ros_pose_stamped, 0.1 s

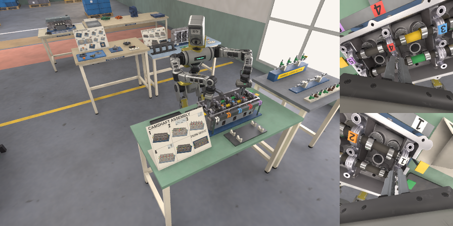R 582 -175 190, -1 0 -100, 70 -72 0, 9. L 551 146 191, -1 0 -100, -46 -89 0, 9. Base. Camera 1554 -848 1042, -73 27 -62, 37 93 -3
right_pose: {position: {x: 0.5818, y: -0.1750, z: 0.1899}, orientation: {x: -0.926, y: -0.377, z: 0.005, w: 0.000}}
right_gripper: {position: 0.0087}
left_pose: {position: {x: 0.5509, y: 0.1458, z: 0.1906}, orientation: {x: 0.971, y: -0.237, z: -0.003, w: 0.001}}
left_gripper: {position: 0.0087}
base: {forward: 0.0000, left: 0.0000, turn_left: 0.000}

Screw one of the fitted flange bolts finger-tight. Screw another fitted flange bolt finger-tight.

right_pose: {position: {x: 0.5832, y: -0.1737, z: 0.1910}, orientation: {x: -0.932, y: -0.362, z: 0.000, w: 0.001}}
right_gripper: {position: 0.0000}
left_pose: {position: {x: 0.5508, y: 0.1457, z: 0.1907}, orientation: {x: 0.967, y: -0.254, z: -0.002, w: 0.001}}
left_gripper: {position: 0.0000}
